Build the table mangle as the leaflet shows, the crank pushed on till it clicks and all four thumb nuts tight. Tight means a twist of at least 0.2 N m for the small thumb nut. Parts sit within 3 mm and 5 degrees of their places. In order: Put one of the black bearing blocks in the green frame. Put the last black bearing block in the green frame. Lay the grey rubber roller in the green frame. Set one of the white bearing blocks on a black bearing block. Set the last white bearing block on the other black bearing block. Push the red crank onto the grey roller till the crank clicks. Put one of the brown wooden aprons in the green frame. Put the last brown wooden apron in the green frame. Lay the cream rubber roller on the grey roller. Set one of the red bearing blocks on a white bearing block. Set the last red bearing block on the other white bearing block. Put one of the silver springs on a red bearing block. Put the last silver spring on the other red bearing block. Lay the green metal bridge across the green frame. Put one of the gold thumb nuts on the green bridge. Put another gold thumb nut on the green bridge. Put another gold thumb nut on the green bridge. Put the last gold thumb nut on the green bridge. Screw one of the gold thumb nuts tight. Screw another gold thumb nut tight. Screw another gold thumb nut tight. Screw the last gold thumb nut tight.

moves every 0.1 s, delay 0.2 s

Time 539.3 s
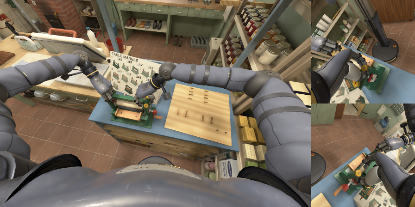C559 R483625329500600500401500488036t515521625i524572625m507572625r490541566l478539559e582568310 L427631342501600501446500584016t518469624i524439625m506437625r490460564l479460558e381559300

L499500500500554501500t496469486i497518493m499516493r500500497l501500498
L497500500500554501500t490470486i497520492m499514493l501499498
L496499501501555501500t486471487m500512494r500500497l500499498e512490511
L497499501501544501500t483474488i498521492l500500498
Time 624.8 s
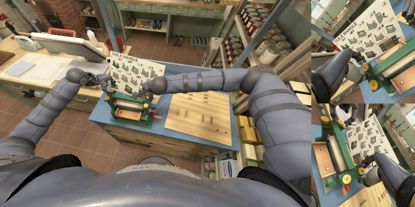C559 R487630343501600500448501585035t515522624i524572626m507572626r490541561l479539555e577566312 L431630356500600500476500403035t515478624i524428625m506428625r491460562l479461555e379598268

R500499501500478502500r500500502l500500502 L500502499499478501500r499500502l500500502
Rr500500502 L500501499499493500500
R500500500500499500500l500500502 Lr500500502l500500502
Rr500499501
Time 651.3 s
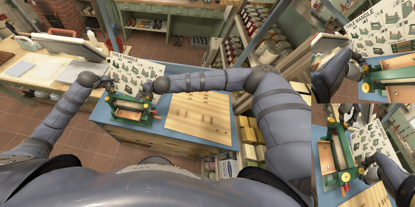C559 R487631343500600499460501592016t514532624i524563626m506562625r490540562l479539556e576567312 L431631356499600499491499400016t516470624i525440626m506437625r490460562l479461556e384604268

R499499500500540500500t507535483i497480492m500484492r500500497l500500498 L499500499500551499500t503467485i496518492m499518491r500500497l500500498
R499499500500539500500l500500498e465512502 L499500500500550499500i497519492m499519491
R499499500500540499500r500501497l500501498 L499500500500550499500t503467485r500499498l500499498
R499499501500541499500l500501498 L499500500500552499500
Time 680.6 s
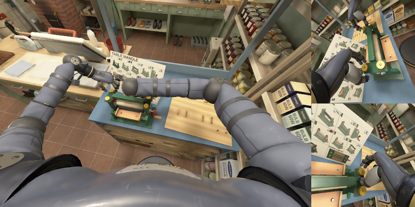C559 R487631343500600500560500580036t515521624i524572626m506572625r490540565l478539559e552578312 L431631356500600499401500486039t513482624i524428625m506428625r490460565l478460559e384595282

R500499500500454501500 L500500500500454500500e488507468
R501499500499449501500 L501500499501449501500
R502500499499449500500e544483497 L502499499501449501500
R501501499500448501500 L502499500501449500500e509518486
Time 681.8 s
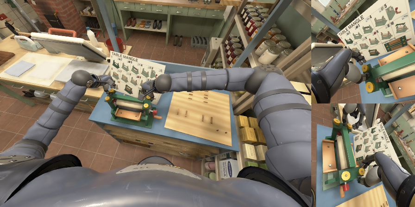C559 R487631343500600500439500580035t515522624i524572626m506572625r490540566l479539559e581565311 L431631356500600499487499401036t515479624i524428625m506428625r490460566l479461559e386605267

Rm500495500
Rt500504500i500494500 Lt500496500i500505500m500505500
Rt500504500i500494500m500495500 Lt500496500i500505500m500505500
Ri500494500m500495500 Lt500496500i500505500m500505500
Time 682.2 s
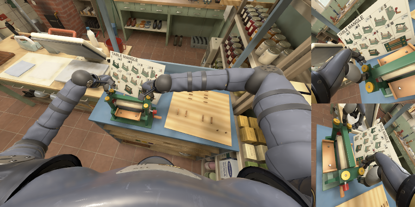C559 R487631343500600500440500580029t515524624i524568626m506569625r490540566l479539559e580565311 L431631356500600499487499401030t515476624i524431625m506432625r490460566l479461559e385605267

Rt500504500i500494500 Lt500496500i500505500m500505500
Rt500504500i500499499m500498500 Lt500496500i500505500
Rt500501500i500500499m500501500 Lt500499500i500501500m500501499
Rt501512497i499492498m500494498r500500499l500501499 Lt501486496i499506498m500507497r500499499l500500499
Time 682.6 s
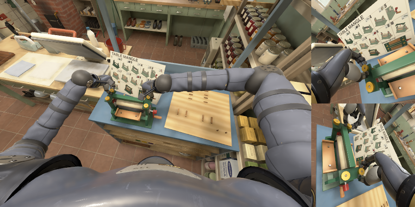C559 R487631343500600500440500580020t515528624i524563626m506564625r490540566l479539559e580565311 L431631356500600499487499401021t515472625i524437626m506437626r490460566l479461559e385605267

Rt502525490i498484495m499487494r500500497l500500498 Lt503473490i498512495m499513494r500500497l500500497
R500500500500503500500t504534485i497479493m499482492l501500497 L500500499500503500500t504465484i497517493m499518491l501500497
R500500499500518499500t503530487i496483493m499484493r500500497l501500497 L500500499500519500500r500500497
R500500499500534499500t502523491i496486495m500488495r500500497e479514503 L500499500500535499500t503469487i497516494m499517492r500500497l501499498
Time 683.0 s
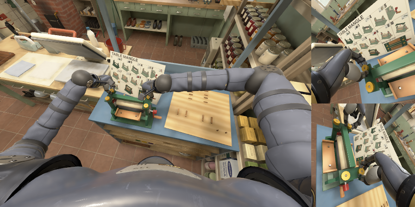C559 R487631343500600500441500581015t516531624i525561625m505562625r490540564l479539558e580565311 L431631356500600499485499401016t515469624i524438625m506438625r490460563l479461557e385604267

R500500500500541500500r500500497l501500498 L501499500500542499500t501472489i497515495m500516493l501500498
R501500501500543500500t508526490i497485495m500486494r500500497l500500498e467513504 L502499499500543499500t498469486i497518493m500516492r500500497l500500498
R503499500500543499500t513530487i497485494m500484492r500500497l500500498 L502499499500543499500t494468485i496520492r500500497l500500498e500492516
R504499500500543499500t517534485i496485494m500481491l500500498 L504499498500543500500t490470486i496522492l500500498
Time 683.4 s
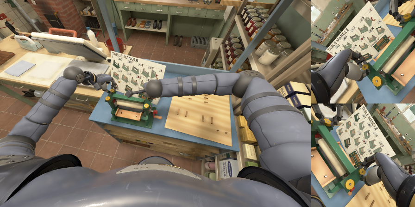C559 R487631343499600499494501600014t505532623i524558625m506563625r490540561l479539555e570572312 L431631356500600500433499426013t526467623i524436626m505441625r490460561l479460555e380596270

R503499499500544500500t520533485r500501497l500501498 L504499497500544500500t486471486i496523491m501512494r500499498l500499498
R501499497500540499500t521533485i496485493m498483492e463512497 L503498496499541499500t482472487m501509495r500499498l500499498
R500499497500525499500t524533485i496484492l500501499 L503497495499526499500t478473487i498524490
Rt516530488i496484493m498487494r500501499l500501499 Lt487474488i500521492m501507494r500499499l500499499
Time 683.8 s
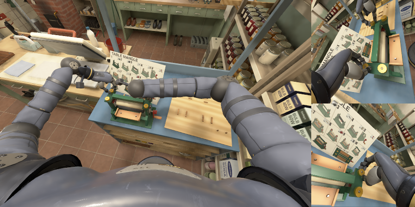C559 R487631342500600499555500584009t502534621i524558625m508559624r490541557l479540552e554578311 L430631356500600500402500479006t534462621i521435626m504448623r490459558l479460552e383594280

L503497494499503500500
L503497494499502500500
Rt515525490i497481493m499489495r500501499l500501500 Lt490474489i498522493m500508495r500499499
R494497498t514515495i498488496m499495498r500500501l500500501 L501496493t488482494i497515495m500501498r500500501l500500501
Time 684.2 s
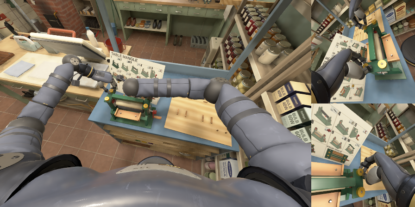C559 R488631342501600499562500579001t502541620i523559625m506555622r490541557l478541551e551578311 L430631356500600501401500487003t536461620i524436625m505450622r490459557l478459551e384594281

Rt510496502i500502499m500507501r500499503l500499503 L502496494t485501502i498502499m501488502r500501504l501502505
R495498498t507482504i500512500m501517503r500498508l501498506 L501497494t486522506i500492500m501484503r500501509
Rt508480504i501513500m501518503r500499506l500499504 Lt485526506i500491500m501481504l501502507
Rt511480504i500513500m501513502 Lt484527504i501490500m502481502
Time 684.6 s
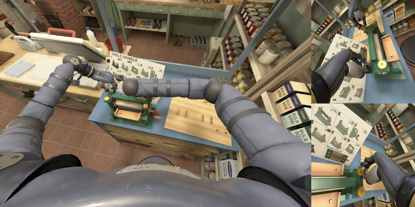C559 R487631343500600500562500579009t503538620i524562625m506561623r490540560l478540554e551578311 L431631356501600500401501488004t533459620i523436625m505442623r490460561l479460555e383594282

Rt511489502i499505500m500504500r500500502l500500502 Lt482517500i500496500m501491501l500500502
Rt506498501i499501500r500500502 Lt492503500m500497500r500500501l500500501
R502501501t502502500m500499500 Lt498496500i500501500
R502500499500495500500i500499500r500500502l501499502 L502498500500496501500
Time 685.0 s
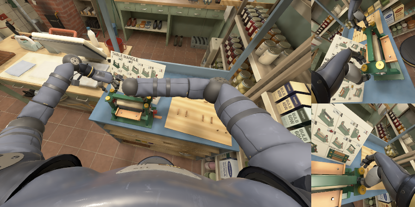C559 R487631343500600500561500579039t515519625i524573625m506573625r491540565l478540558e551578312 L431631356501600500401501488042t512484624i524427625m507426625r490459566l479461559e384594282

R500499498500488500500 L501497499500489501500t502496500m500501500
R499496499500472500500 L499499498500476500500
R500494500500457500500e539481504 L499501499500465500500
R501493500500450501500e545478502 L500499499500461500500
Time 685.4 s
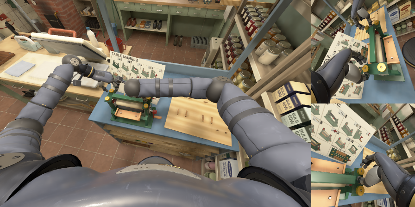C559 R487630343500600499542500591036t515521624i524572625m506572625r491540566l479539560e557576313 L431630356500600500405500469036t515479625i524428625m506428625r490459566l479461560e382594278

R501493500499448501500e546480498 L501499499500461500500
R501493499499448501500e542479496 L502500499500461500500e498508483
R501492500500449501500e536478495 L501500500500461500500
R500493500500454501500e526478496 L500501500500464500500
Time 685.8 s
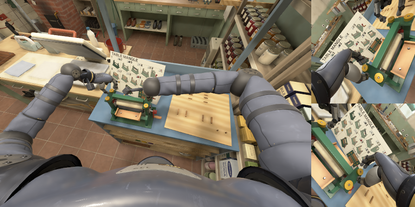C559 R487628343501600499466501594036t515521624i524572625m506572625r491540566l479539560e575567313 L431630356500600499439499421035t515478625i524428625m506428625r490459566l479461560e378596269

R500494500500458501500e515472499 L499501500500467500500
R500495501500468501500e509475500 L500501501500475500500
R500496502500484501500 L500501500500487501500
hold
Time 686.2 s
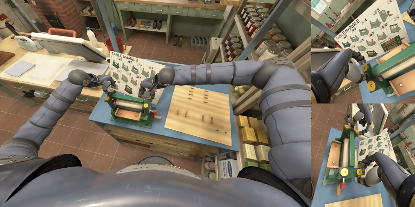C559 R487625343501600500418501557036t515521624i524572625m506572625r491540566l479539560e583556312 L431631356501600500483500401035t515478625i524428625m506428625r490459566l479461560e382602267

L500500500500500500500
hold
hold
hold
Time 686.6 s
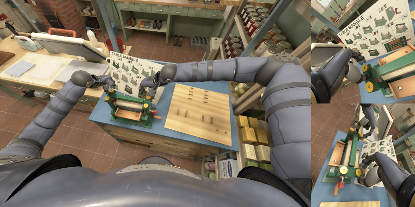C559 R487625343501600500416501554036t515521624i524572625m506572625r491540566l479539560e583555312 L431631356500600500486500401035t515478625i524428625m506428625r490459566l479461560e383603267

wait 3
Lt500495500i500505500m500505500
hold
Lt500495500i500505500m500505500
Lt500495500i500505500m500505500
Lt500495500i500505500m500505500
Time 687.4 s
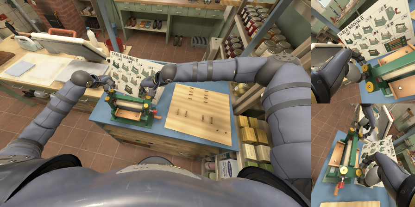C559 R487625343501600500416501554036t515521624i524572625m506572625r491540566l479539560e583555312 L431631356500600500486500401026t515474625i524433625m506433625r490459566l479461560e383603267

Lt500495500i500505500m500505500
Lt500501500i500501500m500505500
Lt501494498i499503499m500503499
Lt502479493i498510497m500509496r500500498l500499498
Lt503472490i498513496m499511494r500500497l501500497
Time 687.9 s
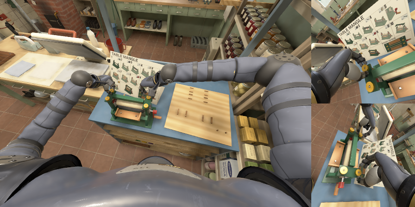C559 R487625343501600500416501554036t515521624i524572625m506572625r491540566l479539560e583555311 L431631356500600500486500401019t515471624i524437626m506438626r490459566l479461560e383603267

L500500499500508500500
L500500499500526500500i498513495m499512494r500500497l501500497
R499500500 L500500500500538500500i497514495r499500497e485482503
L500500500500542500500t500473489i497515494m501513494l500500498
L501500499500543500500t497470487i497518493m501513494r500500497l500500498
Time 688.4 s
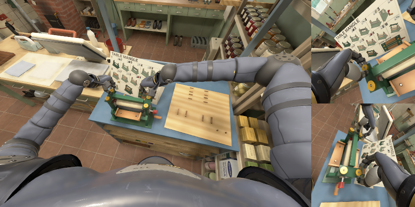C559 R487625343501600500416501554036t515521624i524572625m506572625r491540566l479539560e583556312 L430631356500600500461500408016t518468624i524437625m505439625r491460562l480461556e379598268

L502499499500543499500t494468485i497521492m501513493l500500498
R502499499 L503499498499544499500t489469486i497523492r500499497l500499498
L504499496499544500500t485470485i497523491m500510494r500499497l500499498
L504498495500536500500t480471486i498524491m500508496
